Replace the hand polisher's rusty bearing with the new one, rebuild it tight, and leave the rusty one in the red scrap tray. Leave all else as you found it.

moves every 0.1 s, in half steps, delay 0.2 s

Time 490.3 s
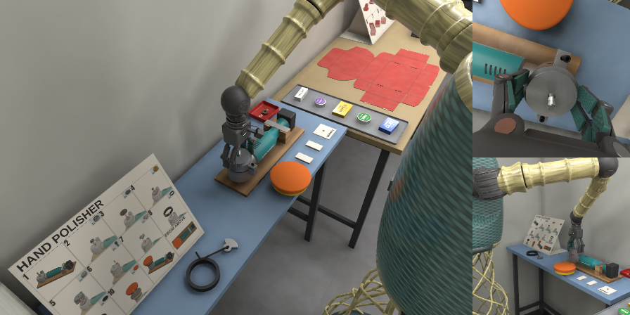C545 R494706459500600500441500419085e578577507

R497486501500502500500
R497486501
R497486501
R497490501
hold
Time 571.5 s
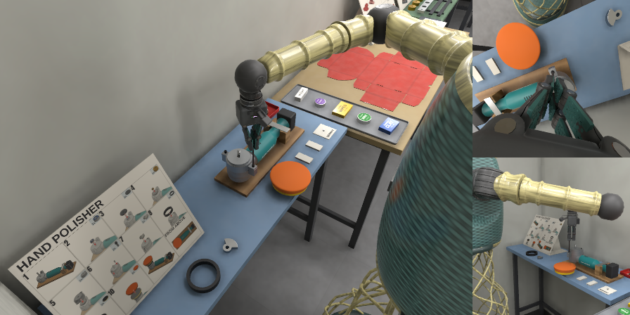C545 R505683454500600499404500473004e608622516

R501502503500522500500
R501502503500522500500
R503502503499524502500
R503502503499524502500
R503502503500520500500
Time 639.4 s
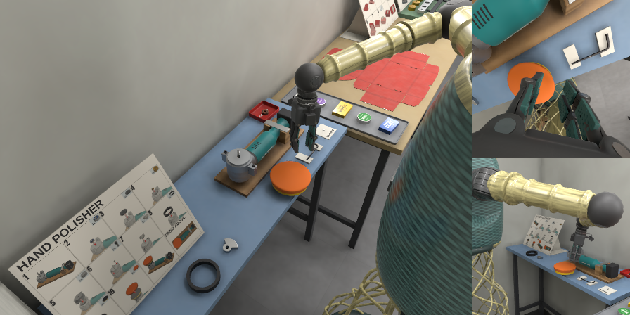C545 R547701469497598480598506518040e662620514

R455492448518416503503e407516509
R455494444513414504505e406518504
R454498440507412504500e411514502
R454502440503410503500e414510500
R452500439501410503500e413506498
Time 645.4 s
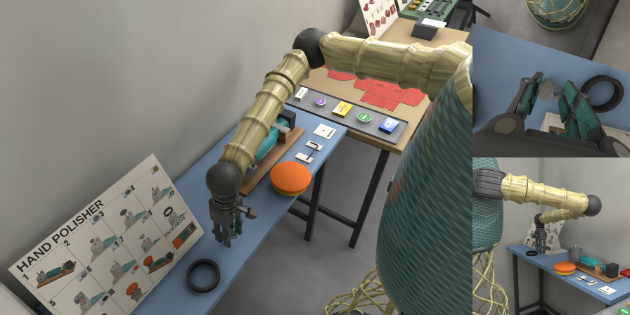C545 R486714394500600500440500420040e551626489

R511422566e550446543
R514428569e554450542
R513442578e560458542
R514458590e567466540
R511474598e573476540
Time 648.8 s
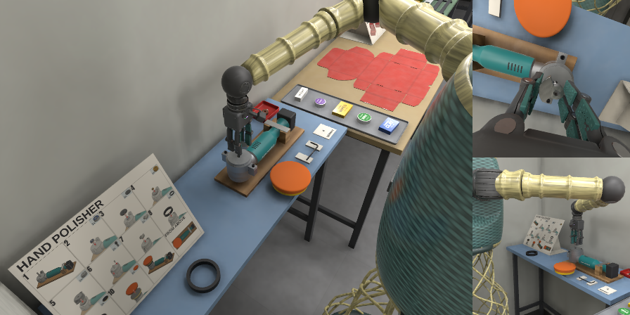C545 R495692461500600500440500420040e598605516

R501502498
R500502500
R500504500
R500506500
hold
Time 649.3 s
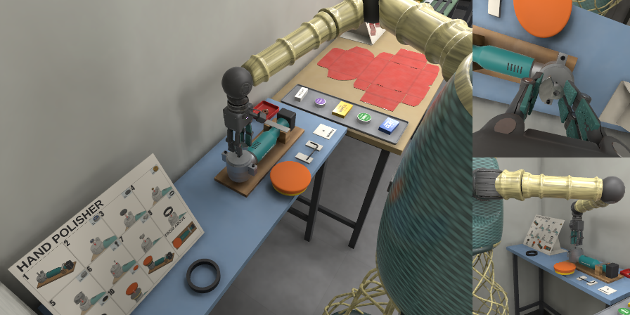C545 R496692461500600500440500420040e598605516

hold
R499498497
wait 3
R498500499
R498504499
R498508499
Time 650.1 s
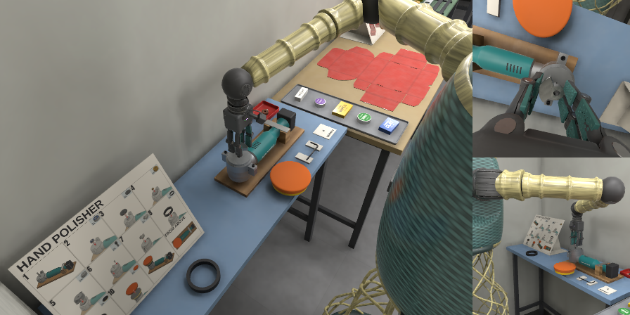C545 R496693461500600500440500420040e598605516

R498512499
R498514499
R498514499
R498512499e501514498
R498512499
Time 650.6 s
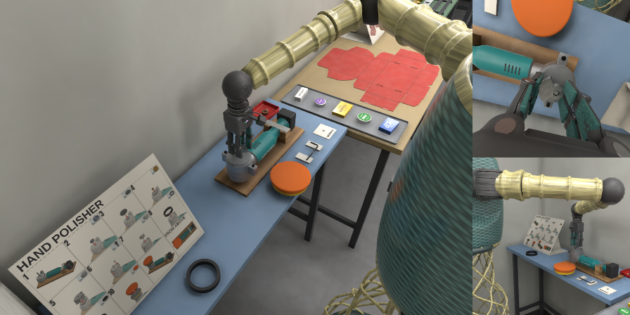C545 R496696461500600500440500420040e598606515

R498516499
R498520499
R498514499
R500506500
R500506500
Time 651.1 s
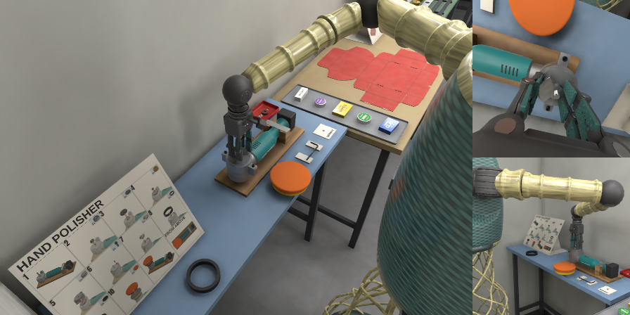C545 R496699461500600500440500420040e598609515

R500508500
R500510500
R501512498
hold
hold
R501508498
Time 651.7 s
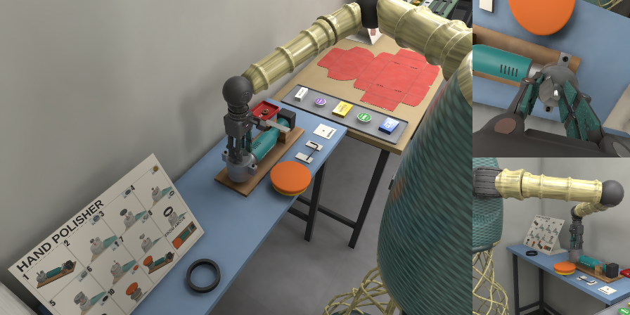C545 R496699461500600500440500420040e598609515

R499504497
R499502497
R499502497498500499517
hold
R500500500500500500500
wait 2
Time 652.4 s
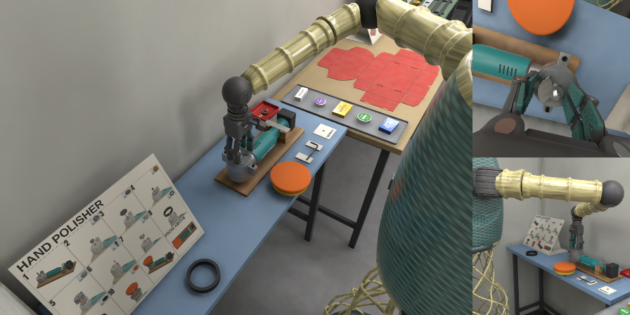C545 R495700461500600500440500420057e597609515

R501500498
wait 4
R500490500
R500480500
R499468497
R498462493500500500504
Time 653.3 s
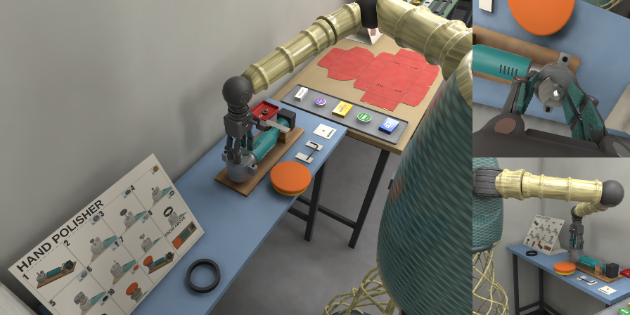C545 R496699461500600500440500420057e598609515

R495460477
R492466458500500500509e480492496
R485474433e458498487
R479482412501500498506e440500483
R476494402e430502476
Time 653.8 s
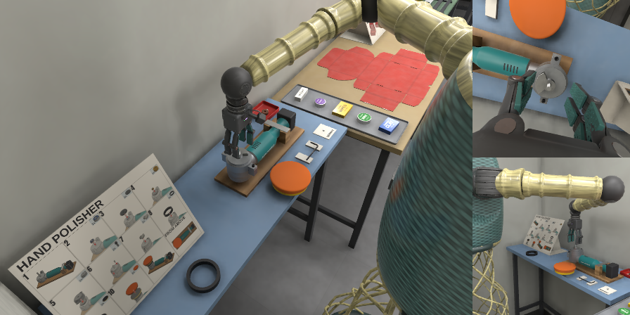C545 R495690456500600500440500420069e596604515

R481510400500500500506e431514474
R482510402e430512470
R487522402498500499505e429522467
R484518403e428518463
R485520401500500500506e428522461
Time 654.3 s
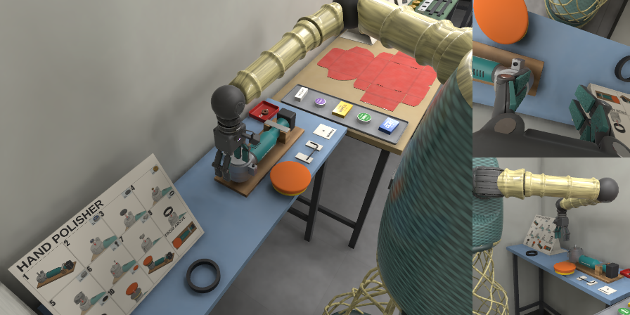C545 R490689431500600500440500420082e578606508

R482514404e428520456
R479518406500498500505e427524452
R474522408e428524448
R469530411498500499505e429528444
R467534412e432532441
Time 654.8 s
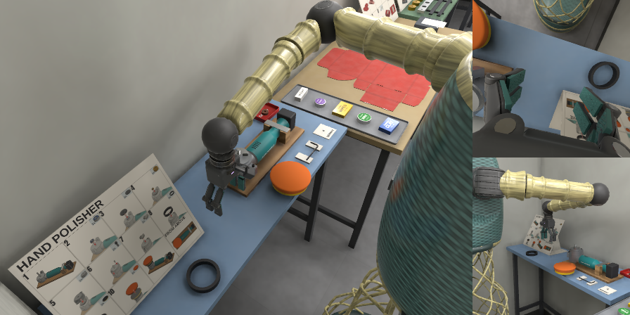C545 R485694405500600500441501420099e558612497

R464536415499500502505e436532438
R462536415e437532434
R462536415499500502503e440532431
R467538425e451532436
R472538441e462528448
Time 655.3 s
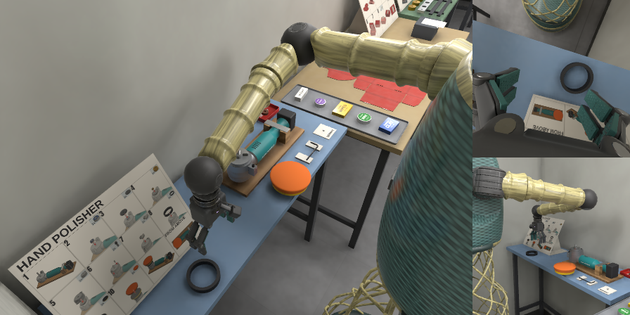C545 R475703382501600500441500420109e539620480

R484540466e479528466
R490538484e493526481
R495532496
R498526499
R500512500
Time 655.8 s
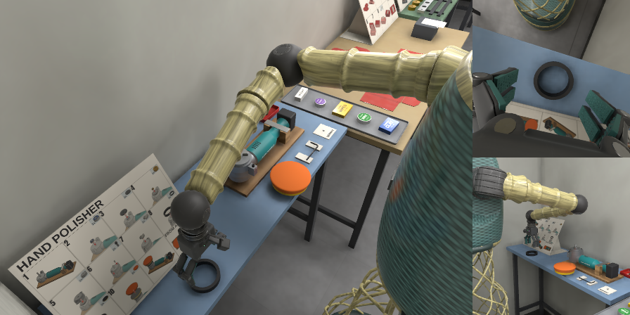C545 R469714368501600500441500420112e530627468

hold
R500500500
hold
hold
hold
R500506500
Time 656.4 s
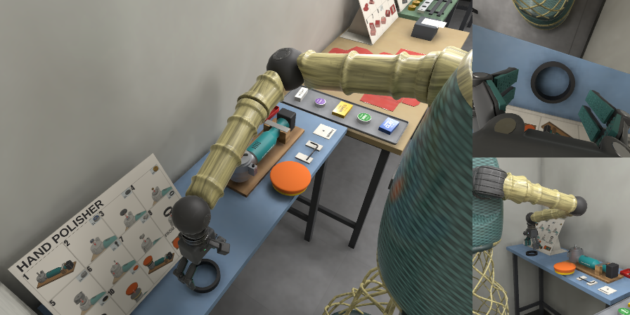C545 R469717368500600500441500420112e530629467

R500514500
R501526498e499520496
R499532497e500524494
R498536499e500524494
R498534499e500518492
R503530499e502518494
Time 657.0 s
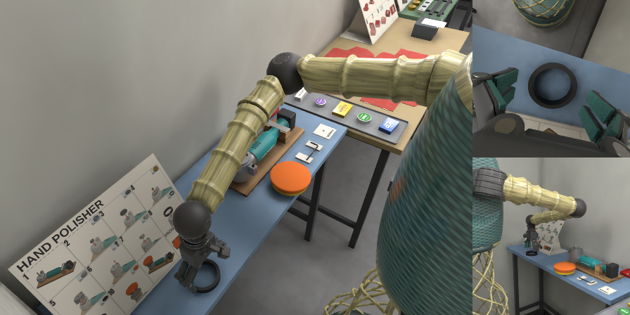C545 R469722368500600500441500420112e530633466

R500520500
R500512500
hold
hold
R500498500500500500460
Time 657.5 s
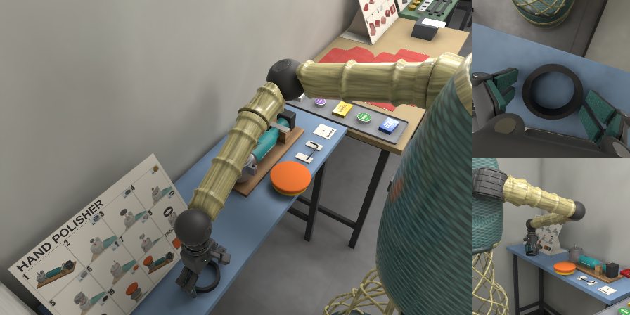C545 R468729368500600500441500420112e530636465

R500500500500500500460
R500500500500500500460
R500500500500500500460
R500500500500500500490
R500500500500500500490
R500500500500500500490
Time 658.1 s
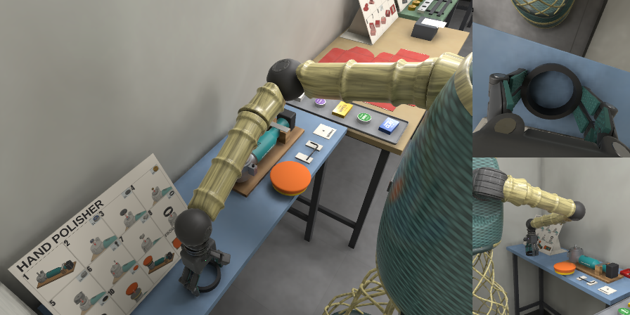C545 R468729368500600500441500420091e530636465

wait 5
R500488500
R502476501
R501462503
R503454509
R512448529e517472533
R524444551e533468550
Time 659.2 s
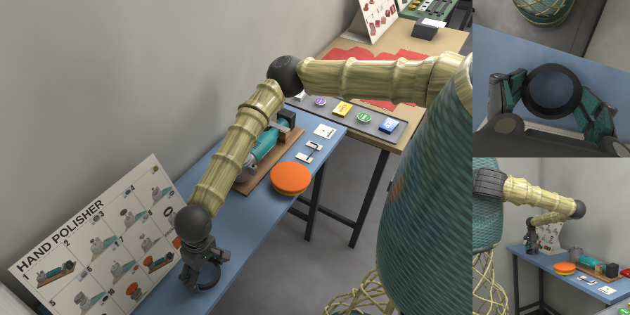C545 R468724368500600500441500420091e530633466

R531440568e544460562
R533440575e549456566
R535442576e553456565
R535444576e556458562
R532448579e559460558
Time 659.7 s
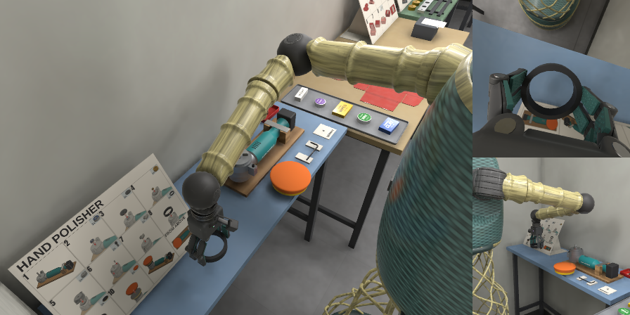C545 R474709382499600499441499420091e540623480

R531456583e562464555
R527466588e569468555
R523474595e572474552
R520476596e573476548
R518476596e572478544
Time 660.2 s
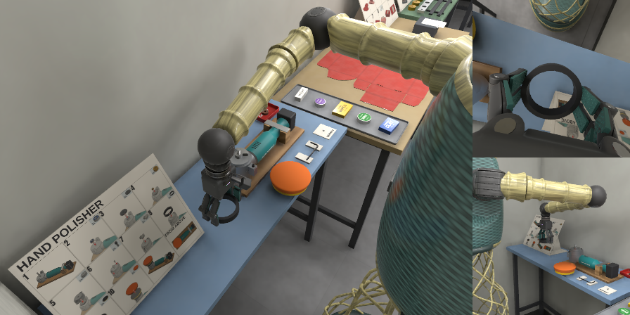C545 R482697402500600499441499419091e557613496

R518478596e572478539
R520480596e574480538
R518480591e568480532
R516484584e559484525
R511490573e550488520
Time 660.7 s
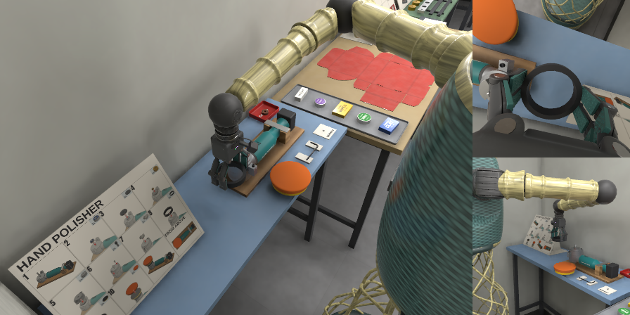C545 R489690431500600499441499419091e577607508

R511498560e541494515
R512500556e536496511
R512502556e538498512
R510510549
R509516538
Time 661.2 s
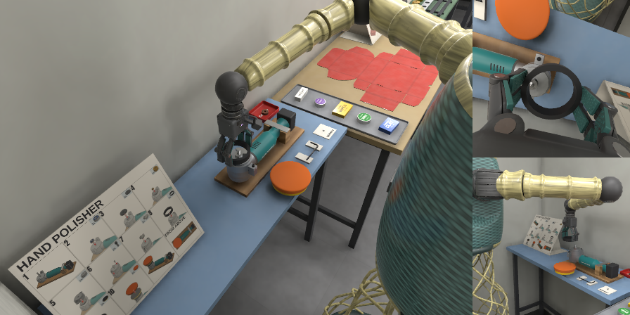C545 R492688450500600499441500419091e591605514

R505524523
R503532509
R501536503
R498532499
R499526497
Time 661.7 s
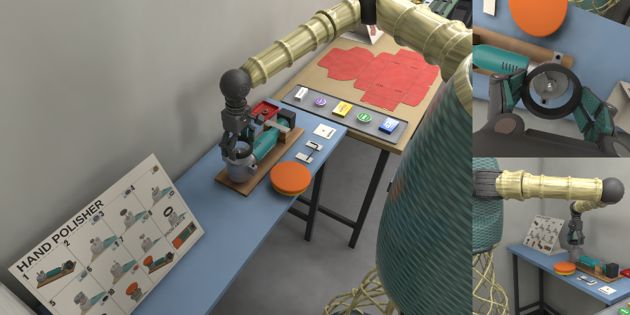C545 R494693459500600499441500419091e596606515

R501520498
R503514499
R500508500
hold
hold
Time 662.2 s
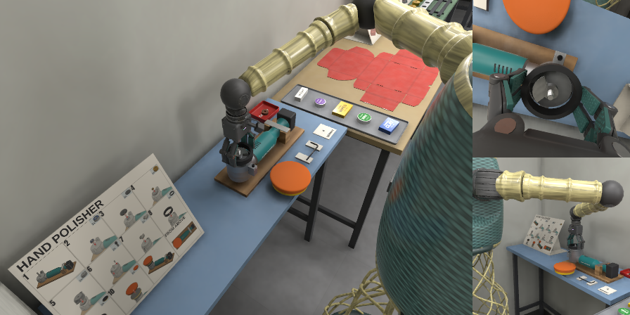C545 R494700459500600500441500420091e595609515

hold
hold
R501500498
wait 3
R499500502e503510499
R499502502e503510499
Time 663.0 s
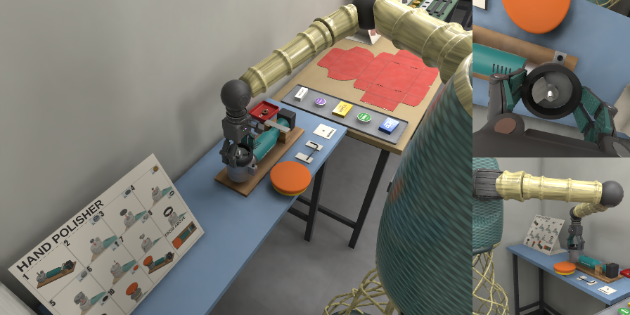C545 R494701459500600500441500420091e595609515

R501504503
R500504500
R500502500
R500504500
R500506500
R500508500
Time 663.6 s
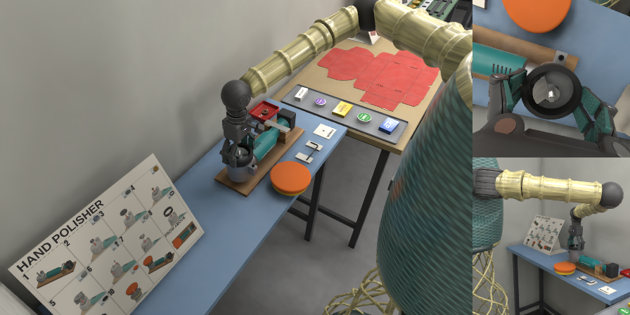C545 R494702459500600499441499420091e596611514

R499508502
R499508502
hold
R500502500
hold
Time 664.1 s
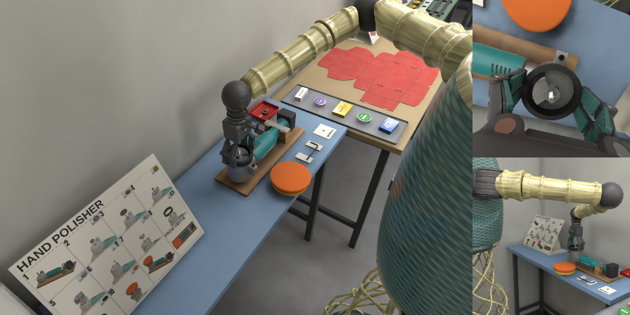C545 R494703459500600499441499419091e596611514

hold
hold
R497500501
hold
R497500501
